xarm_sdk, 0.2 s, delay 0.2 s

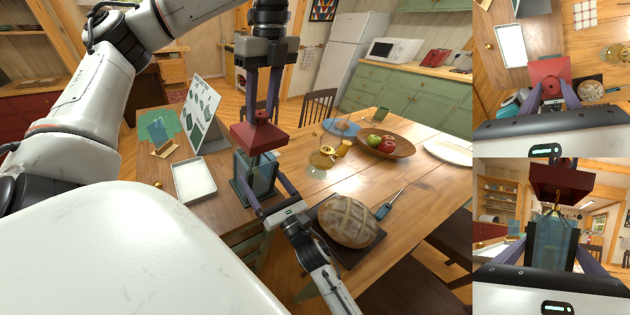R 439 259 110, 33 93 17, 94 -33 0, 112. L 449 286 309, 0 0 -100, 95 -32 0, 46. Base. Head 45 41. Camera 130 59 500, 53 53 -66, 70 -71 0
right.set_servo_cartesian([438.7, 259.3, 110.3, -0.1, -80.0, -109.3])
right.set_gripper_position(743)
left.set_servo_cartesian([448.6, 285.8, 308.9, -180.0, -0.1, 71.2])
left.set_gripper_position(308)
base.move(0.0, 0.0, 0.0)
head.move(44.7, 41.4)

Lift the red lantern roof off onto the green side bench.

right.set_servo_cartesian([438.5, 259.4, 110.3, 0.1, -80.1, -109.6])
right.set_gripper_position(697)
left.set_servo_cartesian([448.4, 285.7, 334.5, -180.0, -0.1, 71.2])
left.set_gripper_position(241)
head.move(44.6, 41.3)
